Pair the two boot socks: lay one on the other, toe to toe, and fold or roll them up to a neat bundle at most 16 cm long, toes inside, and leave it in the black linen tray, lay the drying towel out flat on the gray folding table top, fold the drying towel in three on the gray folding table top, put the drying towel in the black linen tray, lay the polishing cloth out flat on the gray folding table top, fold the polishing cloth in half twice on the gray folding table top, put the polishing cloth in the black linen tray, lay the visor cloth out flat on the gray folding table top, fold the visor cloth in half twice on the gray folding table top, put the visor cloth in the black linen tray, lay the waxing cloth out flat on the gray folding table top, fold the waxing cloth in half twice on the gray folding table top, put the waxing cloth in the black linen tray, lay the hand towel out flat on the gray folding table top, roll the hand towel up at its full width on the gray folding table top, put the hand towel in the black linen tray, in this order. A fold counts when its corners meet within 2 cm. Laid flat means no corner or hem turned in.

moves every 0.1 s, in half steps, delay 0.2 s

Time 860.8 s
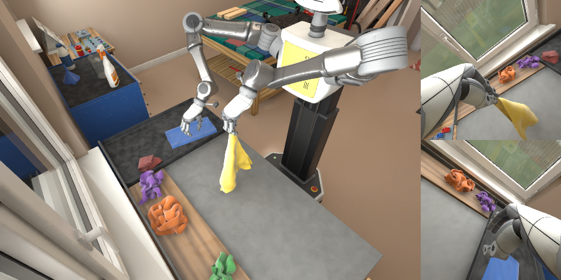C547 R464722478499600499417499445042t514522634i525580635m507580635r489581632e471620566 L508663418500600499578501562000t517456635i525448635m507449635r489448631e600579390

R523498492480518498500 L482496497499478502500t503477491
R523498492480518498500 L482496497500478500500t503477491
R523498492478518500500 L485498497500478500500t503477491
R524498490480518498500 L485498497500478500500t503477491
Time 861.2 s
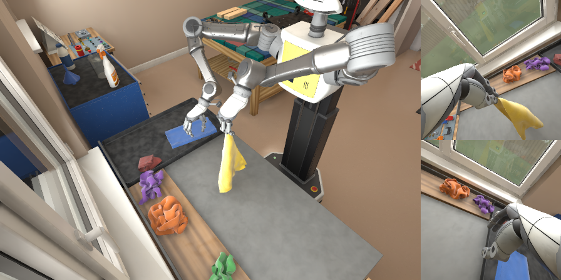C547 R468722475500599485410493456049t513518634i525584635m507584635r489584632e471627569 L504662417500600498567501574000t517456635i525448635m507449635r489448631e594578393

R526500491480518498500e497532498 L483498496497478500500t503477491
R526500491480518498500 L483498496497478500500t503477491e466498528
R527500489480518498500 L484498499500478500500t503477491
R524500490480518498500 L484496499500478500500t503477491
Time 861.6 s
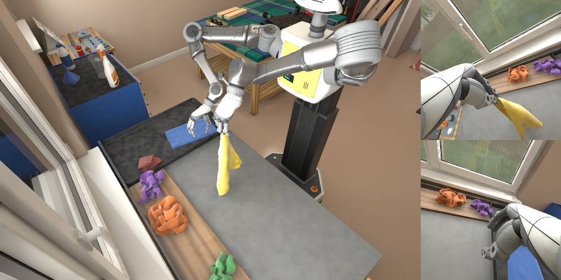C547 R473722473498595470405489470049t513518634i525584635m507584635r489584632e470634570 L499663417500600498554502584000t517456635i525448635m507449635r489448631e588578398

R524500490480518498500 L485498497500478500500t503477491
R524500490478518500500e502552494 L486498495499478502500t503477491
R525500488478518500500e504566498 L486498495499478502500t503477491
R524502490480518498500e509574501 L485498497500478500500t503477491
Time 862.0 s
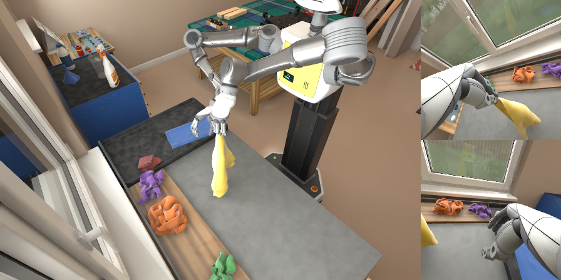C547 R477722470495590456402487485049t513518634i525584635m507584635r489584632e470642569 L495662416500600499540501592000t517456635i525448635m507449635r489448631e582578403

R524502490480518498500e512580501 L485498497500478500500t503477491
R522500489480518501500e516580499 L483496496497478500500t503477491
R527502489481518499500e519584497 L485498497498478499500t503477491
R525500488480520498500e522584496 L485496497500478500500t503477491
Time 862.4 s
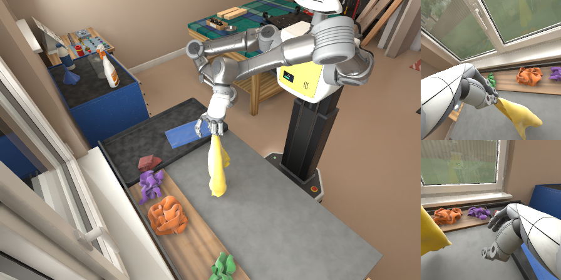C547 R481722467490582444401488500049t513518634i525584635m507584635r489584632e471656569 L492662415500600498525501597000t517456635i525448635m507449635r489448631e577579407

R527502489478520500500e528586495 L485498497500478500500t503477491
R527502489478518500500e532586493 L485496497499478502500t503477491
R526500491478518500500e536584494 L485496497499478502500t503477491
R527502489478518500500e540586491 L487500498500478500500t503477491
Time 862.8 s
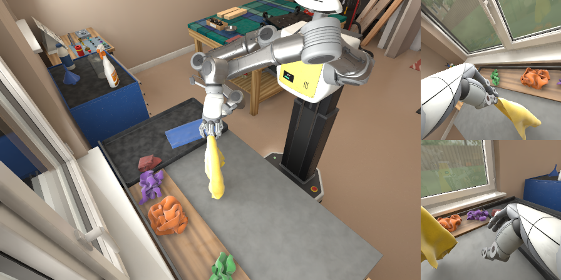C547 R486721465482574435402490516049t513518634i525584635m507584635r489584632e476674569 L487662414501600498509501600000t517456635i525448635m507449635r489448631e571580412

R527500489478518500500e545584488 L485498497500478500500t503477491
R526502487480518498500e551582487 L485498497497478500500t503477491
R526500487480518498500e555578484 L483496496499478502500t503477491
R522500489483516500500e549564485 L488496496500482500500t503477491
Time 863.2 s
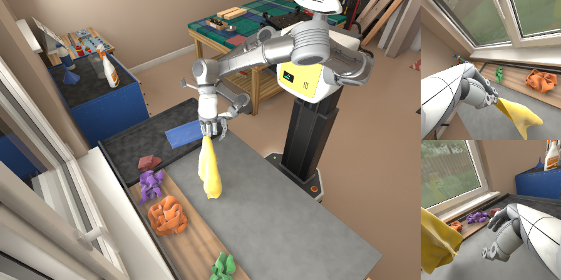C547 R490721462474564427405495530049t513518634i525584635m507584635r489584632e485692567 L484662414501600499492502600000t517456635i525448635m507449635r489448631e565583416

R517502493487512501500 L492498497500488500500t503477491
R512500496492506501500e522526493 L498498499499492502500t503477491
R507500497 Lt503477491
Lt503477491
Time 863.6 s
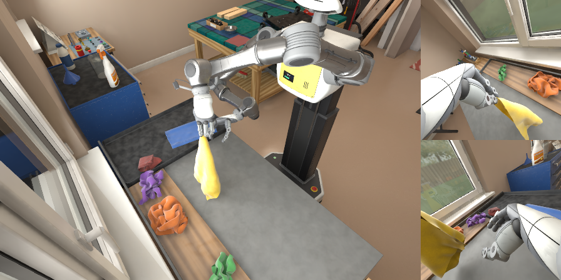C547 R493721460467556424408500539049t513518634i525584635m507584635r489584632e494705565 L481662413501600498481502598000t517456635i525448635m507449635r489448631e561586420

R503498500500500500500 L503498500t503477491
R503498500 Lt503477491
Lt503477491
Lt503477491
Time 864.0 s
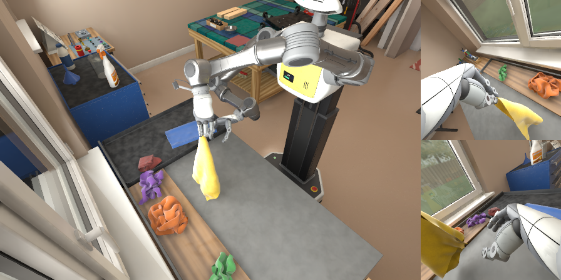C547 R493721460467555423408500540049t513518634i525584635m507584635r489584632e496707565 L481662413501600498480502598000t517456635i525448635m507449635r489448631e560587421

Lt503477491
Lt503477491
Lt503477491
Lt503477491
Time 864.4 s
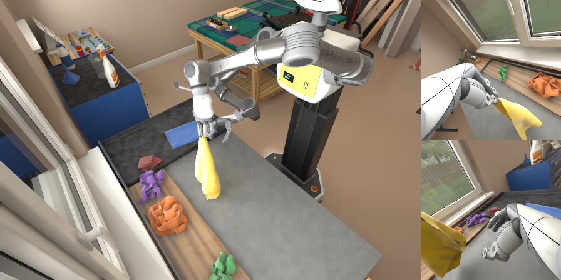C547 R493721460467555423408500540049t513518634i525584635m507584635r489584632e496707565 L481662413501600498480502598000t517456635i525448635m507449635r489448631e560587421

Lt503477491
Lt503477491
Lt503477491
Lt503477491
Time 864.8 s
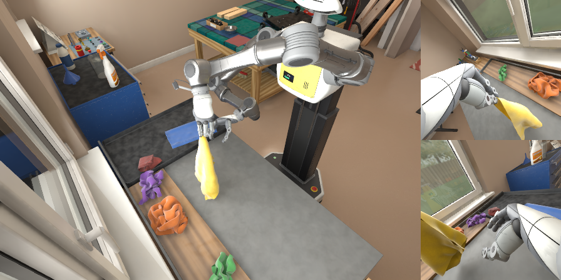C547 R493721460467555423408500540049t513518634i525584635m507584635r489584632e496707565 L481662413501600498480502598000t517456635i525448635m507449635r489448631e560587421

Lt503477491
Lt503477491
Lt503477491
Lt503477491
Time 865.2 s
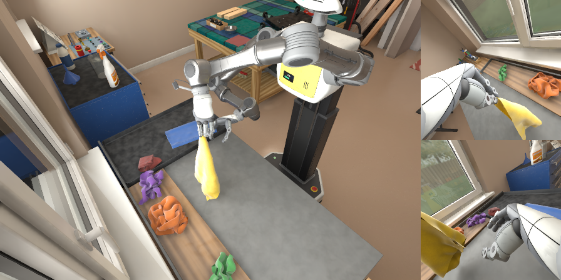C547 R493721460467555423408500540049t513518634i525584635m507584635r489584632e496707565 L481662413501600498480502598000t517456635i525448635m507449635r489448631e560587421

Lt503477491
Lt503477491
Lt503477491
Lt503477491
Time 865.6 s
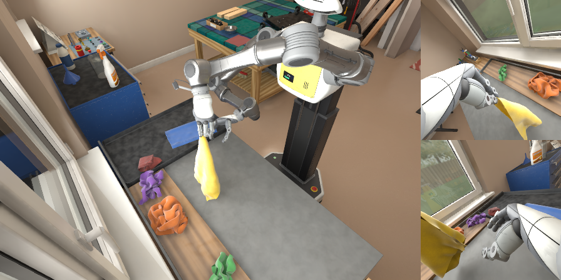C547 R493721460467555423408500540049t513518634i525584635m507584635r489584632e496707565 L481662413501600498480502598000t517456635i525448635m507449635r489448631e560587421

Lt503477491
Lt503477491
Lt503477491
Lt503477491
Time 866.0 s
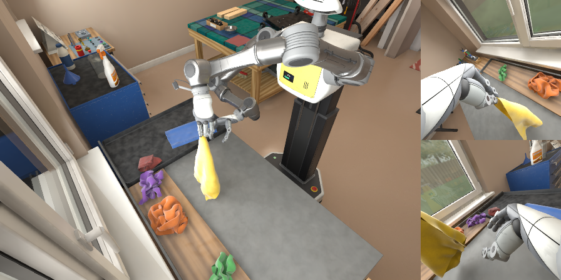C547 R493721460467555423408500540049t513518634i525584635m507584635r489584632e496707565 L481662413501600498480502598000t517456635i525448635m507449635r489448631e560587421

Lt503477491
Lt503477491
Lt503477491
Lt503477491
Lt503477491
Lt503477491
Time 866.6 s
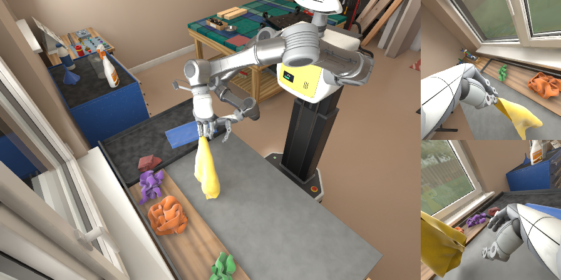C547 R493721460467555423408500540049t513518634i525584635m507584635r489584632e496707565 L481662413501600498480502598000t517456635i525448635m507449635r489448631e560587421

Lt503477491
Lt503477491
Lt503477491
Lt503477491
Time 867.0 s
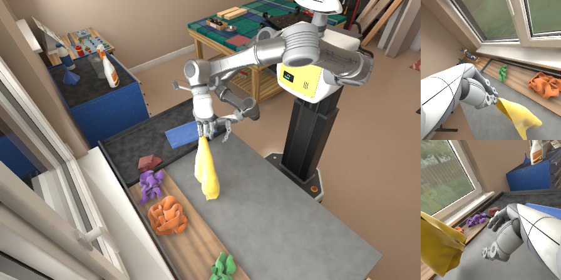C547 R493721460467555423408500540049t513518634i525584635m507584635r489584632e496707565 L481662413501600498480502598000t517456635i525448635m507449635r489448631e560587421

Lt503477491
Lt503477491
Lt503477491
Lt503477491
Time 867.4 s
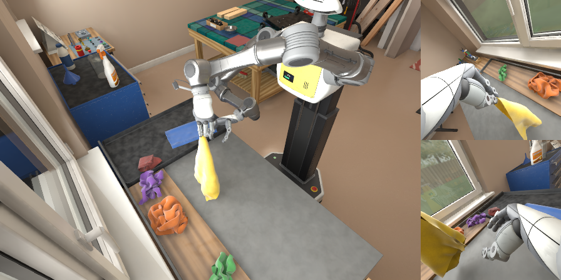C547 R493721460467555423408500540049t513518634i525584635m507584635r489584632e496707565 L481662413501600498480502598000t517456635i525448635m507449635r489448631e560587421

Lt503477491
L506496499501500506500t503477491
L507496500499502512500t503477491
L507496500497502518500t503477491
L507498500496502519500t503477491
L507496500498500520500t503477491
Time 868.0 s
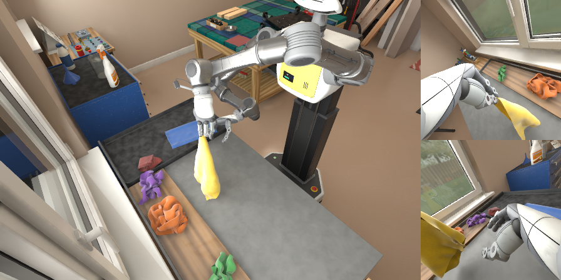C547 R493721460467555423408500540049t513518634i525584635m507584635r489584632e496707565 L481661413497600498481502598000t517456635i525448635m507449635r489448631e562585419

L507496500498500520500t503477491
L507496500497502522500t503477491
L507498500497502522500t503477491e517488490
L507498500498502520500t503478491
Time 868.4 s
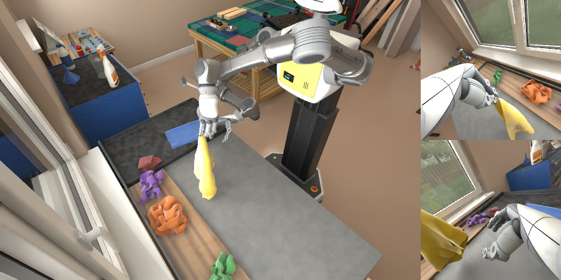C547 R494721460467555423408500540049t513518634i525584635m507584635r489584632e496707565 L481661413483598495481501598000t517456635i525448635m507449636r489448631e566582416

L507498500498502520500t503478491
L507498500498502520500t503478491
L507498500498502520500t503478491
L507498500498502520500t503478491
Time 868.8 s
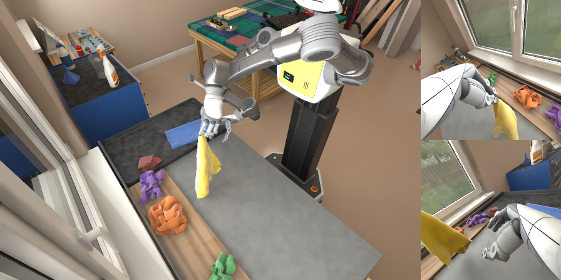C547 R494721460467555423408500540049t513518634i525584635m507584635r489584632e496707565 L481661413468594493483501598000t517456635i525448635m507449636r489448631e571579414

L505502503496502519500t502478491e504542449
L505502503496502519500t502478491e501606401
L505500496498500520500t502478491e502626399
L504500491499500516500t502478491e503602429
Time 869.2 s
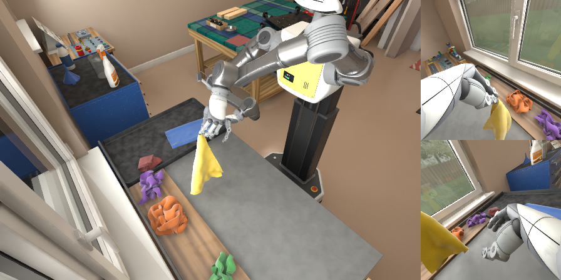C547 R494721460467555423408500540049t513518634i525584635m507584635r489584632e496707565 L482661414454589491484501599000t517456635i525448635m507449636r489448631e573581408

L504500498499500512500t502478491e499564463
L503498502t502478491
Lt502478491
Lt502478491
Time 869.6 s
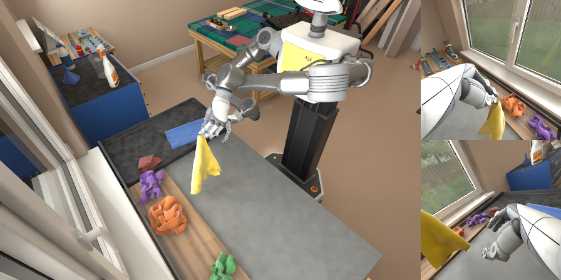C547 R493721460467555423408500540049t513518634i525584635m507584635r489584632e496707565 L482661413445583490484501599000t517456635i525448635m507449636r489448631e574601393

Lt502478491
Lt502478491
Lt502478491
Lt502478491
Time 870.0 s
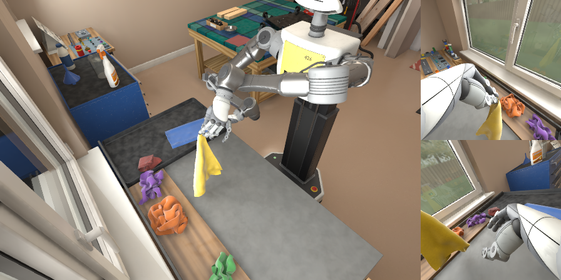C547 R494721460467555423408500540049t513518634i525584635m507584635r489584632e496707565 L482661413444582490484501599000t517456635i525448635m507449636r489448631e574602392

L503498500t502478491
Lt502478491
Lt502478491
Lt502478491
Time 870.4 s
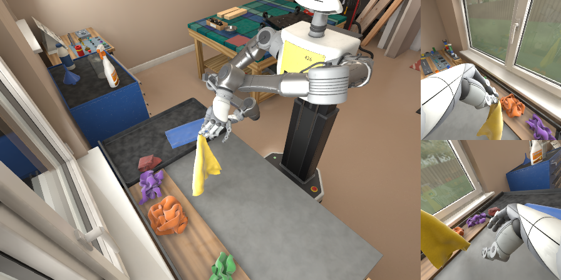C547 R494721460467555423408500540049t513518634i525584635m507584635r489584632e496707565 L482661413444582490484501599000t517456635i525448635m507449636r489448631e575602392

Lt502478491
Lt502478491
Lt502478491
Lt502478491
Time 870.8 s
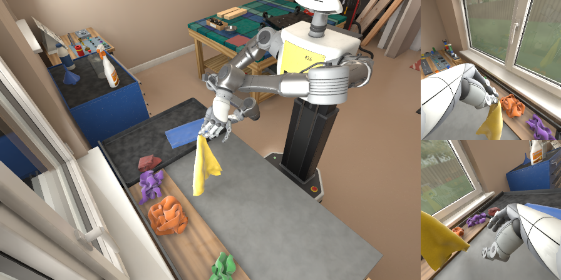C547 R494721460467555423408500540049t513518634i525584635m507584635r489584632e496707565 L482661413444582490484501599000t517456635i525448635m507449636r489448631e575602392

Lt502478491
Lt502478491
Lt502478491
Lt502478491
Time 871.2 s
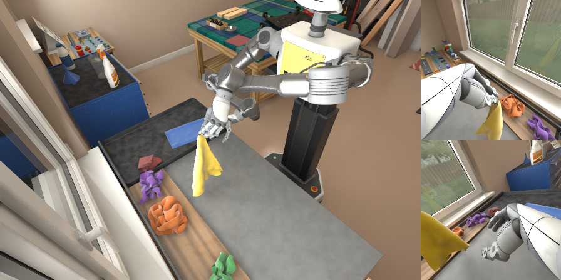C547 R494721460467555423408500540049t513518634i525584635m507584635r489584632e496707565 L482661413444582490484501599000t517456635i525448635m507449636r489448631e575602392

Lt502478491
Lt502478491
Lt502478491
Lt502478491
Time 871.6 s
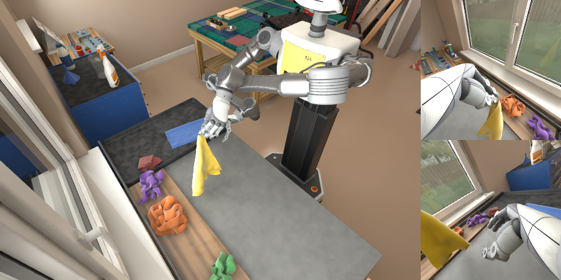C547 R494721460467555423408500540049t513518634i525584635m507584635r489584632e496707565 L482661413444582490484501599000t517456635i525448635m507449636r489448631e575602392

Lt502478491
Lt502478491
Lt502478491
Lt502478491
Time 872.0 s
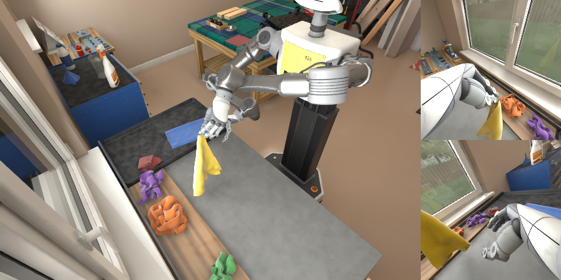C547 R494721460467555423408500540049t513518634i525584635m507584635r489584632e496707565 L482661413444582490484501599000t517456635i525448635m507449636r489448631e575602392

Lt502478491
Lt502478491
Lt502478491
Lt502478491
Lt502478491
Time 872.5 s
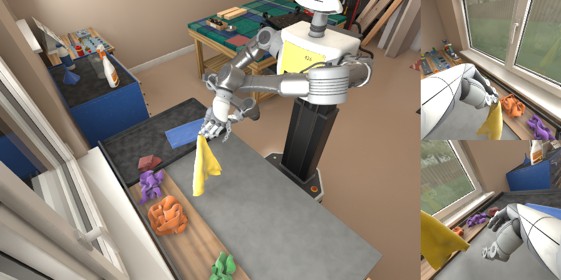C547 R494721460467555423408500540049t513518634i525584635m507584635r489584632e496707565 L482661413444582490484501599000t517456635i525448635m507449636r489448631e575602392

Lt502478491
Lt502478491
Lt502478491
Lt502478491
Lt502478491
Rt500501500r500499500 Lt502478491
R502498497500504500500t501504500i500496500m500497500r500496500 L502498504t502478491
R500498493500508500500t501505500i500495500m500496500r500495500e514518483 L497498508t502478491
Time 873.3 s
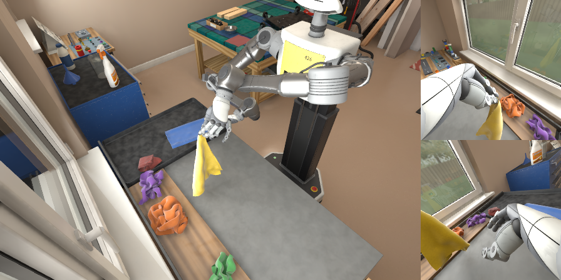C547 R494721460467555423408500540049t513518634i525584635m507584635r489584632e496707565 L482661413444582490484501599000t517456635i525448635m507449636r489448631e575602392

R499498487499512502500i500495500m500496500r500494500e527532475 L492498514t502478491
R497498483499516502500t501503500i500495500m500496500r500494500e541542465 L488498521t502478491
R498498482499520502500t500503500i500496500m500496500e548546455 L484498523t502478491
R498496479499522502500i500497500m500496500e551544451 L482498522t502478491
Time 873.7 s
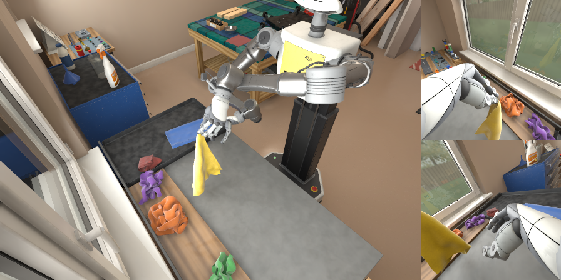C547 R493721458462555426411500546040t514523634i525579635m507580635r489578632e499710562 L480661415444583490484501599000t517456635i525448635m507449636r489448631e573602393

R498498479499522502500t500499500i500499500m500501500e553540449 L484498523t502478491
R498498479499522502500t500505499i500497499m500499500e553534449 L485496521t502478491
R498500479499522502500t500500501i500499500e554532450 L487498522t502478491
R498498479499522502500t500501500m499500500e554526447 L485498521t502478491
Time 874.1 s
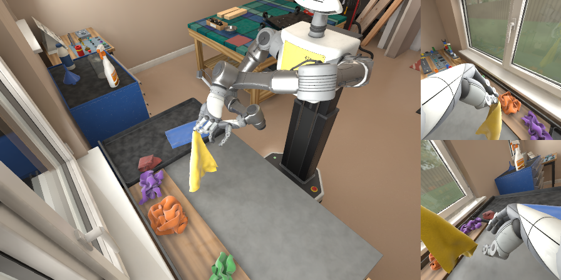C547 R491721454451554432419500559035t514524634i525575635m507577635r489575632e510719552 L476661420444583490484501599000t517456635i525448635m507449636r489448631e569602397

R498498479499522502500t500508499i499496500m500498500e552522446 L484498523t502478491
R498496479499520502500t500501500i500501500m500499500e552518446 L485498521t502478491
R498496479499520502500t500505500i500498500e550514445 L485498521t502478491
R498496479499522502500t499496501i500503501e550510445 L483498520t502478491
